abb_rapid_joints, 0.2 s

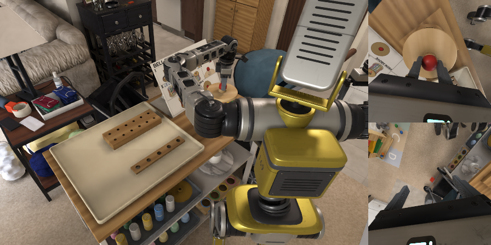R joints 47 85 -21 126 -77 113 -138, 298 -358 294, 0 0 -100, 0 100 0, 110. L joints 90 27 -86 79 -91 93 -40, 518 122 201, 1 0 -100, -100 5 -1, 37. Torso joints 391. Base. Camera -483 281 858, 74 2 -67, 3 -100 0
T_ROB_R: MoveAbsJ [47.2,84.7,-20.9,125.7,-76.9,113.4,-138.5], vmax, fine, tool0;
T_ROB_R: g_MoveTo 110.0;
T_ROB_L: MoveAbsJ [89.6,26.7,-86.3,79.1,-91.3,93.2,-40.3], vmax, fine, tool0;
T_ROB_L: g_MoveTo 36.7;
Set_torso [390.5];
Set_base [0.0,0.0,0.0];

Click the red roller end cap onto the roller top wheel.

T_ROB_R: MoveAbsJ [47.0,85.0,-20.9,125.9,-76.8,113.1,-138.6], vmax, fine, tool0;
T_ROB_L: MoveAbsJ [89.9,26.5,-86.2,78.8,-91.0,93.6,-40.3], vmax, fine, tool0;
T_ROB_L: g_MoveTo 26.7;
Set_base [-0.1,0.0,0.0];
